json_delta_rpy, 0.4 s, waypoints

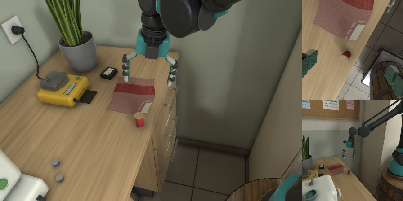R 636 -311 910, 18 2 -98, -96 -23 -18, 116. Camera 446 193 1343, 25 -68 -69, -96 -28 -7

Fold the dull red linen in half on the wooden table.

{"arm": {"position": {"x": 44.5, "y": -15.0, "z": -25.0}, "rotation": {"roll": 1.6, "pitch": -1.3, "yaw": -11.8}}}
